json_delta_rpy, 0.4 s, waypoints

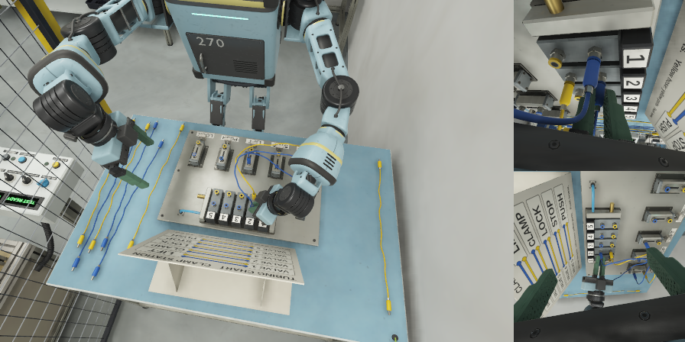R 620 -84 339, -9 36 -93, -97 -24 1, 110. L 587 174 86, -19 -53 -83, 93 -36 2, 12. Base. Camera 944 226 911, -51 -7 -86, -15 99 1

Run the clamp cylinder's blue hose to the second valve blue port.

{"right": {"position": {"x": 2.7, "y": 0.9, "z": -1.3}, "rotation": {"roll": 0.0, "pitch": 0.1, "yaw": 0.0}}, "left": {"position": {"x": 1.1, "y": 0.8, "z": -1.8}, "rotation": {"roll": 0.7, "pitch": 0.0, "yaw": 0.0}, "grip": 0.00}, "base": {"forward": 0.0, "left": 0.1, "turn_left": 0.0}}
